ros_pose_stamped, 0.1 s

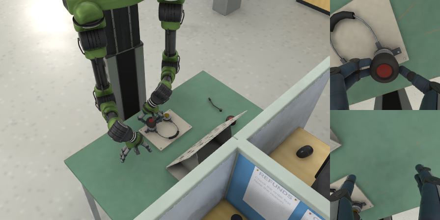R 475 -237 942, 0 0 -100, -20 -98 0, 126, tips 0 -75 145, 12 74 147, -12 74 146. L 309 -51 913, 0 0 -100, -33 -94 0, 53, tips 0 35 134, 12 -34 135, -12 -34 134. Base. Camera 1346 -614 2307, -57 36 -74, 53 85 0
right_pose: {position: {x: 0.4746, y: -0.2375, z: 0.9419}, orientation: {x: 0.995, y: -0.100, z: 0.001, w: 0.001}}
right_gripper: {position: 0.1261}
right_thumb: {thumb_x: 0.0000, thumb_y: -0.0750, thumb_z: 0.1453}
right_index: {index_x: 0.0115, index_y: 0.0743, index_z: 0.1467}
right_middle: {middle_x: -0.0115, middle_y: 0.0742, middle_z: 0.1463}
left_pose: {position: {x: 0.3086, y: -0.0509, z: 0.9130}, orientation: {x: 0.986, y: -0.169, z: 0.002, w: 0.000}}
left_gripper: {position: 0.0526}
left_thumb: {thumb_x: 0.0000, thumb_y: 0.0354, thumb_z: 0.1341}
left_index: {index_x: 0.0115, index_y: -0.0341, index_z: 0.1351}
left_middle: {middle_x: -0.0115, middle_y: -0.0344, middle_z: 0.1343}
base: {forward: 0.0000, left: 0.0000, turn_left: 0.000}

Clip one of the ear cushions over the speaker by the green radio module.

right_thumb: {thumb_x: 0.0000, thumb_y: -0.0749, thumb_z: 0.1460}
right_index: {index_x: 0.0115, index_y: 0.0742, index_z: 0.1467}
right_middle: {middle_x: -0.0115, middle_y: 0.0741, middle_z: 0.1464}
left_pose: {position: {x: 0.3130, y: -0.0521, z: 0.9011}, orientation: {x: 0.986, y: -0.169, z: 0.010, w: -0.002}}
left_gripper: {position: 0.0365}
left_thumb: {thumb_x: 0.0000, thumb_y: 0.0194, thumb_z: 0.1291}
left_index: {index_x: 0.0115, index_y: -0.0220, index_z: 0.1315}
left_middle: {middle_x: -0.0115, middle_y: -0.0214, middle_z: 0.1308}
